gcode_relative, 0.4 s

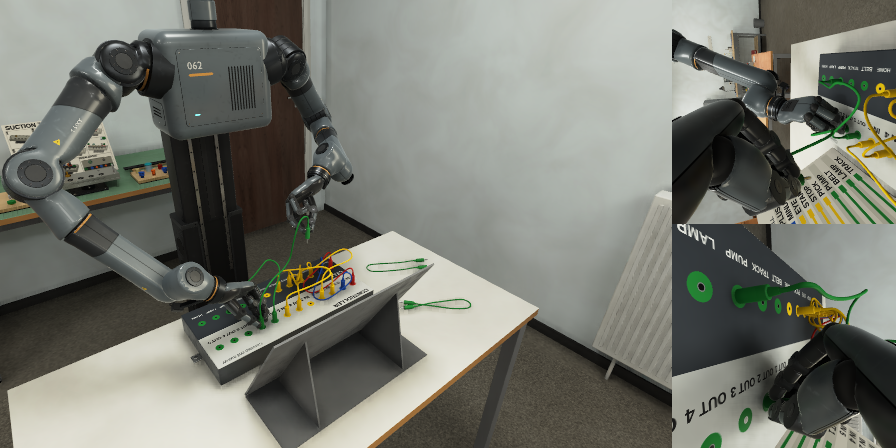R 382 -92 77, 54 33 -78, -54 84 -1, 2, tips 16 37 124, 24 52 124, 6 57 126, -14 43 57. L 345 86 264, 70 -26 -67, 35 94 0, 0, tips 18 -37 123, 24 -49 124, 6 -57 126, -14 -43 57. Base. Camera 1104 -448 763, -68 57 -46, 63 77 2

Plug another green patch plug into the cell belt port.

T1 G91 G1 X0.0 Y0.0 Z0.0 A0.0 B0.0 C0.0 S13.9
T1 M100 (thumb) -2.9 -35.4 11.7
T1 M100 (index) 1.9 22.5 5.8
T1 M100 (middle) 0.0 25.0 7.2
T1 M100 (ring) -0.1 -0.7 6.5
